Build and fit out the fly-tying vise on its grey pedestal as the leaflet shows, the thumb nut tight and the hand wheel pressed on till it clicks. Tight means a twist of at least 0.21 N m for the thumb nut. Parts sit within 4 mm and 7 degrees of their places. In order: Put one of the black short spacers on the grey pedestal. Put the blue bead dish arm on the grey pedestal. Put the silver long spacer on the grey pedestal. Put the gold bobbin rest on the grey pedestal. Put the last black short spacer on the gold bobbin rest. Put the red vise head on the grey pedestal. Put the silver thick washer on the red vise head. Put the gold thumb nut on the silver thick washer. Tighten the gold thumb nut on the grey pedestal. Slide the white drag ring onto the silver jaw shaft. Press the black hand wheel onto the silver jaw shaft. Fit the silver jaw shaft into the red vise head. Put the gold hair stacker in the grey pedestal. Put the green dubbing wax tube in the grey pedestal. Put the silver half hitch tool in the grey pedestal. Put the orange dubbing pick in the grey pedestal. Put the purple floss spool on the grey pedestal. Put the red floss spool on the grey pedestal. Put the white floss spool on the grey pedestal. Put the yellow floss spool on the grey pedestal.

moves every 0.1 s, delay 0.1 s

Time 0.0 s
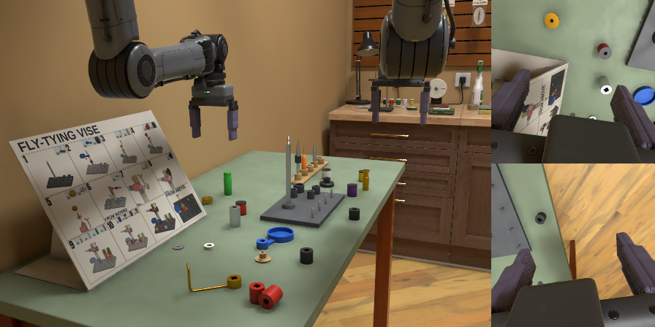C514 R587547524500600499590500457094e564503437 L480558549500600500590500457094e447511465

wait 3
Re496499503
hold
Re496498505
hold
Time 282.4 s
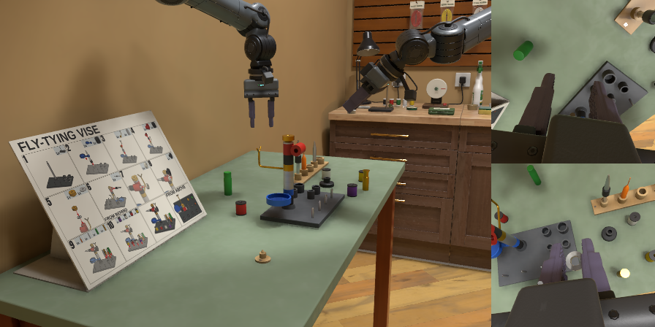C514 R568545568439571534549500587021e683478571 L511559590500600500600500500041e459464546

L521502515500510500500
L526503518500512500500
L529503519500514500500
L528502520501515500500e532497519
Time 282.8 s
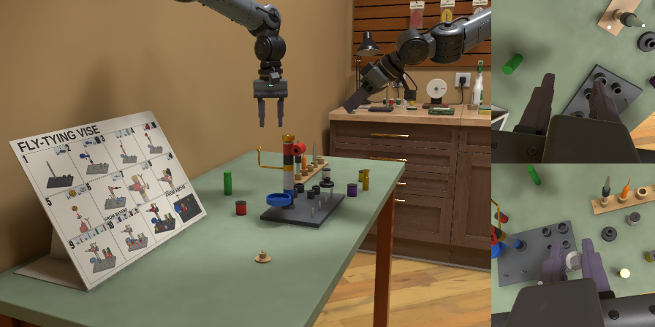C514 R568545568439571534549500587021e683479571 L520560596500600500599500486041e468462553

L529503520501514500500
L529506521500514500500
L527515520500513500500
L522523518501511500500
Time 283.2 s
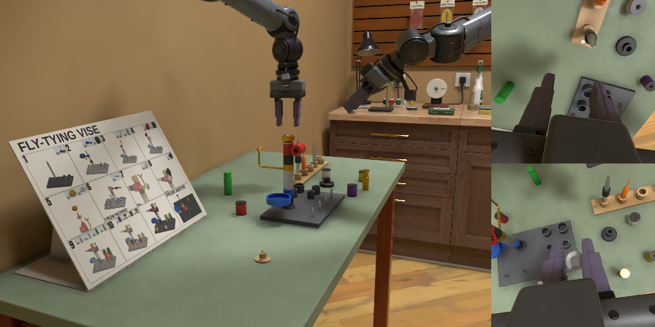C514 R568545568439571534549500587021e683478571 L532561605500600500593500464041e483462561

L512532511500507500500
L504537505
L500535502
L500529501501500500500
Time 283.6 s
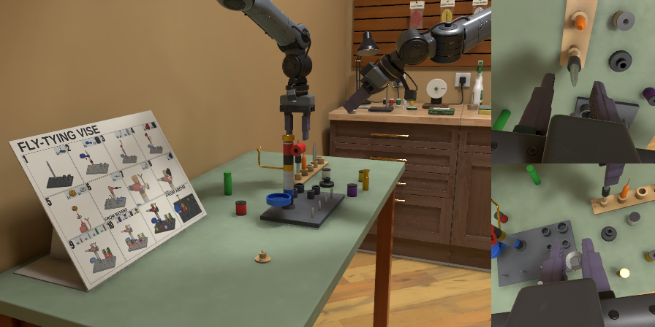C514 R568545568439571534549500587021e683478571 L539575610500600499589500454041e498468562

L500522501
L500517501
L500511501
L501506500
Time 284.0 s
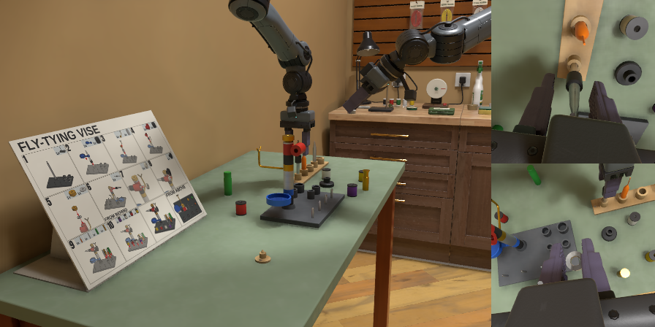C514 R568545568439571534549500587021e683478571 L539585611500600500589500454041e505474560

L501503500
L501503500
hold
L500500499
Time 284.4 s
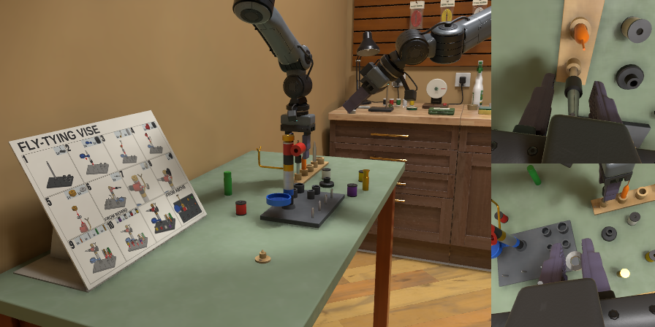C514 R568545568439571534549500587021e683478571 L539587611500600500589500454041e507475560

hold
hold
hold
L500503500
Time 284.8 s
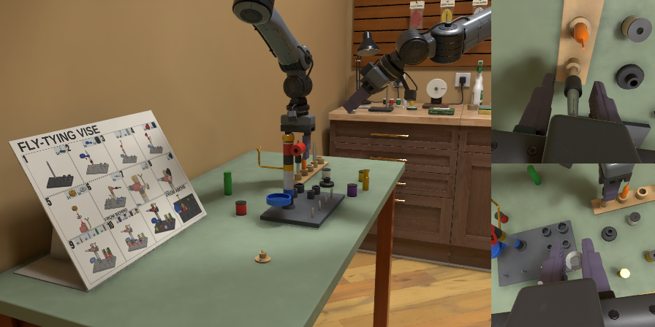C514 R568545568439571534549500587021e683478571 L539587611500600500589500454041e507475560

L499505499
L500505498
L501505498
L501504499
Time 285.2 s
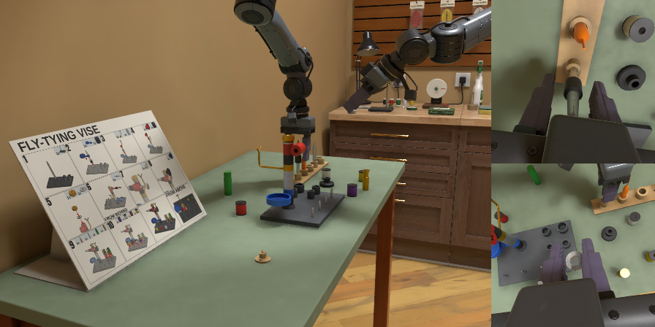C514 R568545568439571534549500587021e683478571 L539589610500600500589500454041e508476559

L501503500
hold
L500501500
hold
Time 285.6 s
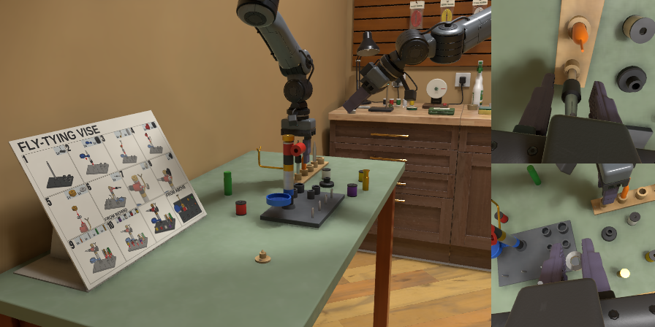C514 R568545568439571534549500587021e683478571 L539590610500600500589500454041e510477559

L500500500
L500499500500500500460
L500499500500500500460
L499498501500500500460
hold
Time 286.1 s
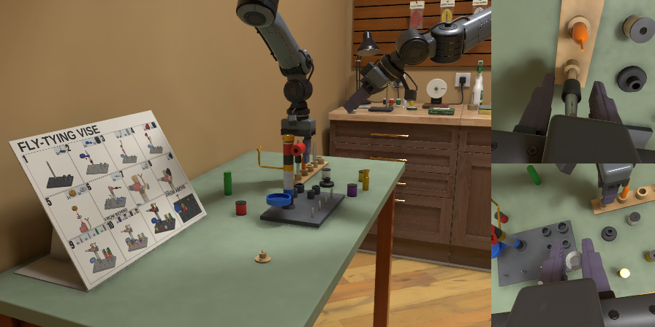C514 R568545568439571534549500587021e683478571 L539590610500600500589500454041e509477559

L500499501500500500461
L500500500
hold
hold
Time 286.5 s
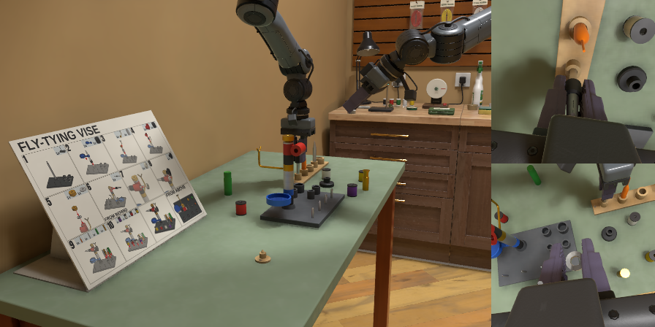C514 R568545568439571534549500587021e683478571 L539590610500600500589500454019e509476559

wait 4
L500497499
L500495499
R498502499497500501500 L499492500
R497504497493500503500 L499489500
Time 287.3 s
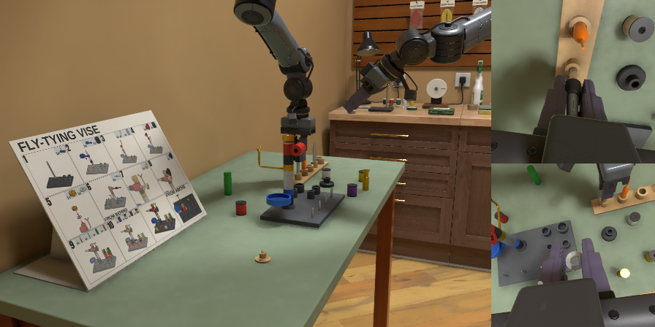C514 R568545568439571534549500587021e683478571 L539589610500600500589500454019e507476559

R496506495489501505500 L500485500
R495508493486501506500 L500482499
R494508491485500506500 L501479499
R493508491485500506500 L500476499501500500500
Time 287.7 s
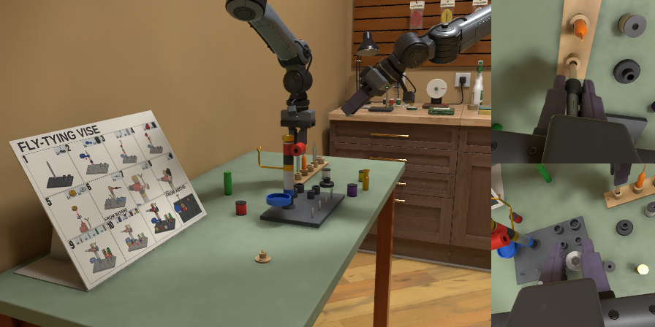C514 R566547566434571524550517585021e683476573 L539582610500600500589500454019e502473560

R494508491485501506500 L502472498505500497500
R494508491485501506500 L502470495510500495500e453486495
R494508491485500506500 L502474494514500493500
R494507492485500507500 L503479494515500492500
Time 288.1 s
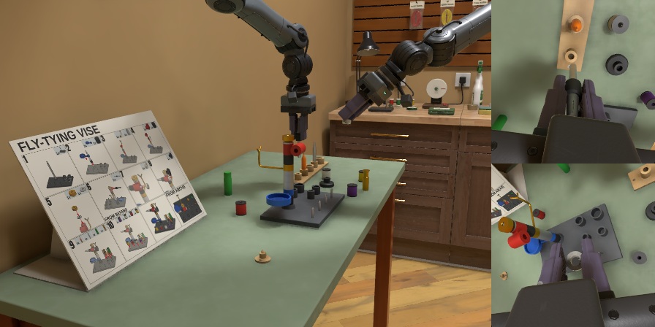C514 R564551562428569509548540578021e683474575 L540570609504600509589501454019e487467560

R494507493485501507500 L504482493515499491500
R494507493485501506500 L504481492516499491500
R493506492485500506500 L503481492516500491500
R493505492485500506500 L503481493516500492500e469498479
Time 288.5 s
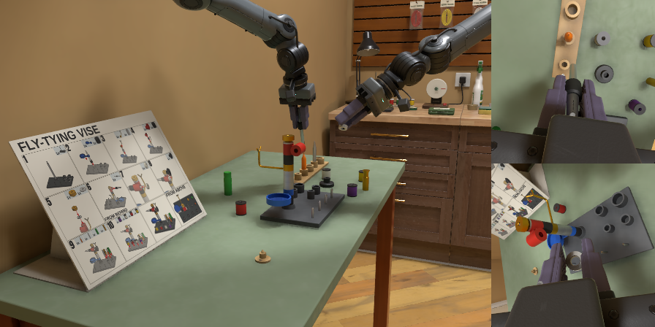C514 R561554559422562494544562566021e681475576 L541561606515593532589501455019e469466552

R493506492485501506500 L503480494516499492500
R494507492485501506500 L503479494516499491500
R494507491485501507500 L503480493516500491500
R493506492486501507500e491509501 L502480492516500492500
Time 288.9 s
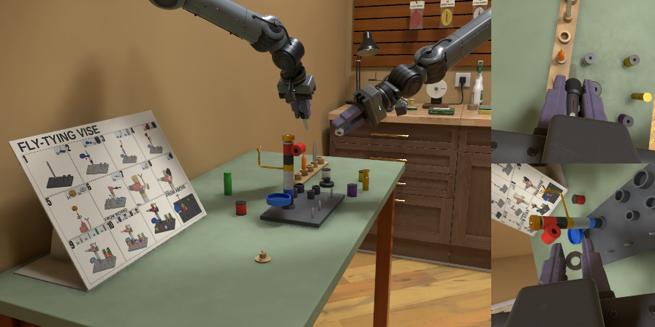C514 R558556555416552481538579549021e679479576 L542553603525580554590501456019e456466542

R493506493486501506500 L501480487516500492500
R493506494485501506500 L499479482517500491500e486506479
R494506493485500506500 L498480473517500491500
R495505494485501507500 L497482466516499492500e490528458
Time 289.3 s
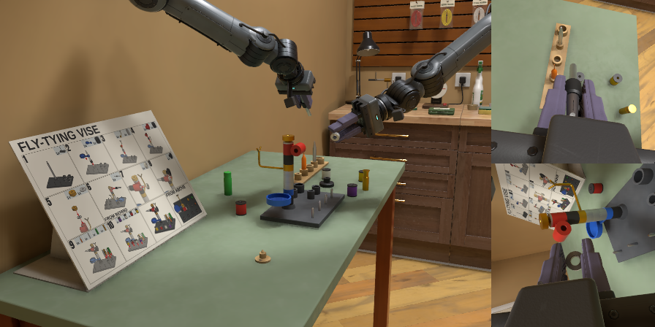C514 R555559552412538472530591528021e674483575 L543544597534561571590500456019e449468532

R495505495485501507500 L493483458516499492500e490535442
R495507494486501506500 L489483453517500492500
R494505495488501505500 L487483453516500493500e492518444
R495504497489501504500 L488484455514499494500
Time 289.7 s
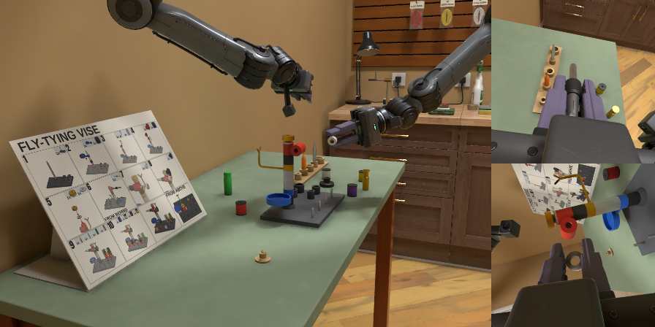C514 R553562549409522466521598506021e670489573 L540536579540539583590500457019e444478511

R497503498492500504500 L489489453512500494500e495506452
R498502498494500503500 L489492453511500494500
R499501499 L488496450509500495500e497499455
L488499450508501496500
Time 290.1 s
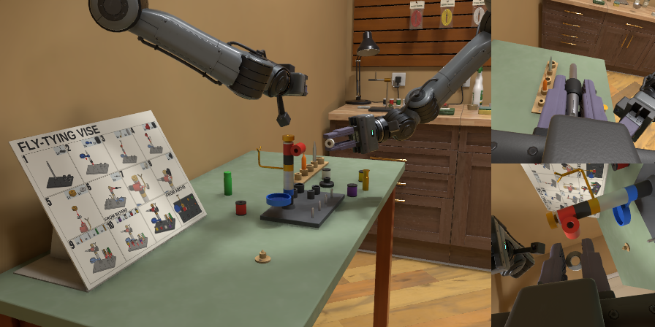C514 R551563548407512464516598493021e667494570 L534530558541520589591500458019e441481490

L486501449507501497500e498493464
L484503451505500498500e499492463
L484508451504500498500e502493464
L485513453505500497500e507498469
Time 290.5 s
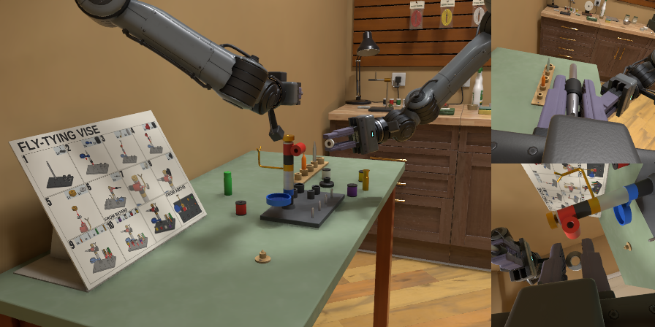C514 R551563548407512464516598493021e667494570 L528531536542510590591501458019e440478472

L488525460505500497500e514508473
L491537469504500498500e522518474
L495545480e528523475
L497548490501499499500e532526478
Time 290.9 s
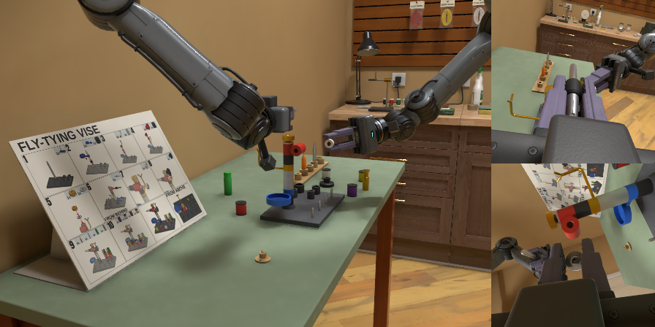C514 R551563548407512464516598493021e667494570 L523541518542502591591500458019e447481460

L499543498501499499500
L500535502e528520489
L501526506
L502518507
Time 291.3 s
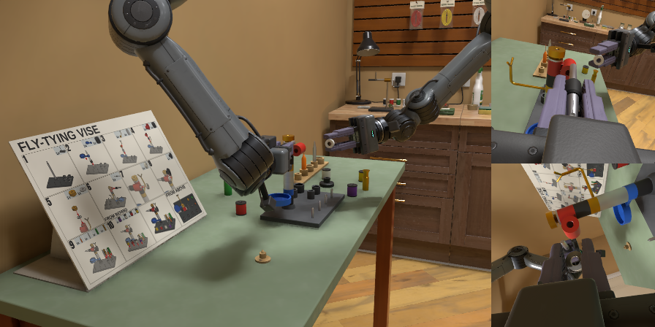C514 R551563548407512464516598493021e667494570 L522560516542499591591500458019e460492453

L502508508
L501502505
L500500502
L500500501
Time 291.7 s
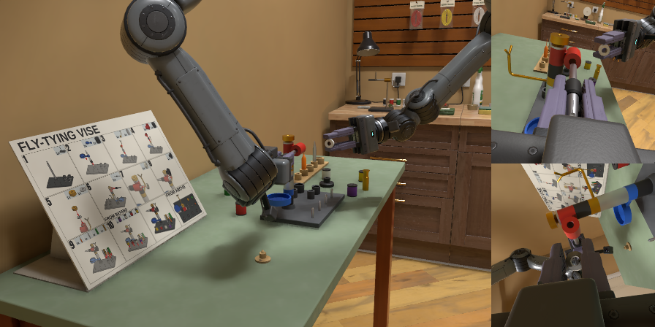C514 R551563548407512464516598493021e667494570 L523565518542500591591500458019e464495453

L500500501501500500500
hold
hold
hold
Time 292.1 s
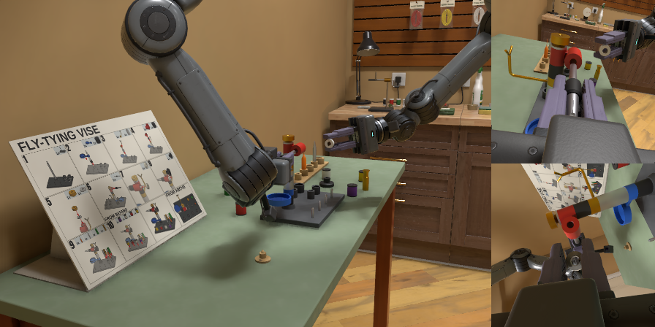C514 R551563548407512464516598493021e667494570 L523565519542499591591501458019e464495453

L500499502
L501499504499501500500
L501499504
L501499504
L502499504
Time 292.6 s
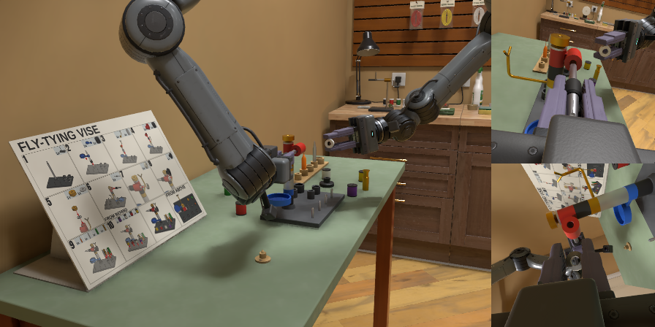C514 R551563548407512464516598493021e667494570 L523565520542500591591500458019e463494454

L502500504
L501500503
L501500502
L501500502
